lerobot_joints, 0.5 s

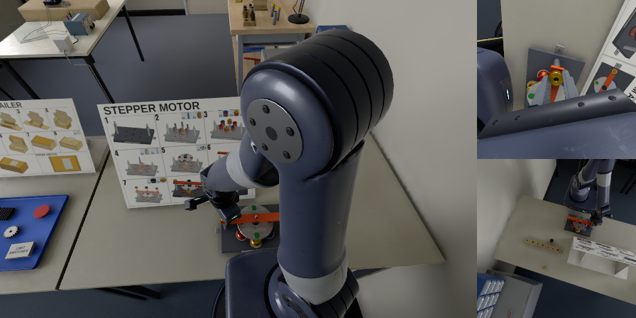R joints -39 25 123 0 34 -82, 277 174 116, -1 -1 -100, 86 52 -2, 25. Torso joints 590. Base. Head -3 53. Camera 14 149 758, 60 -4 -80, -6 -100 0
{"j1.pos": -38.9, "j2.pos": 24.7, "j3.pos": 122.6, "j4.pos": -0.4, "j5.pos": 33.6, "j6.pos": -81.9, "grip.pos": 22, "t1.pos": 590.5, "forward.pos": 0.0, "left.pos": 0.0, "turn_left.pos": 0.0, "pan.pos": -3.5, "tilt.pos": 52.9}

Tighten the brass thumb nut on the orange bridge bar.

{"j1.pos": -39.0, "j2.pos": 24.9, "j3.pos": 122.3, "j4.pos": 0.0, "j5.pos": 33.6, "j6.pos": -18.8, "grip.pos": 16, "t1.pos": 590.4, "forward.pos": 0.0, "left.pos": 0.1, "turn_left.pos": 0.0, "pan.pos": -3.4, "tilt.pos": 52.9}
